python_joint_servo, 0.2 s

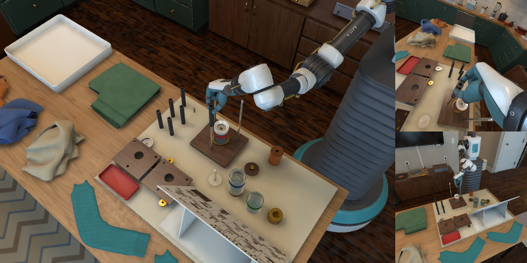R joints 53 12 63 -32 -97 88, 611 -452 296, 32 -8 -94, -17 -99 2, 2, tips 17 34 124, 16 57 125, 7 45 63, -10 43 56, -22 42 51. Torso joints 417. Base. Camera 1173 -17 1199, -42 -38 -83, -63 77 -3
arm.servo_j([0.921, 0.206, 1.094, -0.559, -1.685, 1.544])
arm.gripper.move(0.002)
arm.move_thumb(0.017, 0.034, 0.124)
arm.move_index(0.016, 0.057, 0.125)
arm.move_middle(0.007, 0.045, 0.063)
arm.move_ring(-0.010, 0.043, 0.056)
arm.move_little(-0.022, 0.042, 0.051)
torso.move(0.417)
base.move(0.000, 0.000, 0.000)

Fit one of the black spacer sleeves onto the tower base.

arm.servo_j([0.858, 0.203, 1.069, -0.550, -1.617, 1.601])
arm.gripper.move(0.000)
arm.move_thumb(0.018, 0.050, 0.118)
arm.move_index(0.019, 0.041, 0.119)
arm.move_ring(-0.011, 0.043, 0.056)
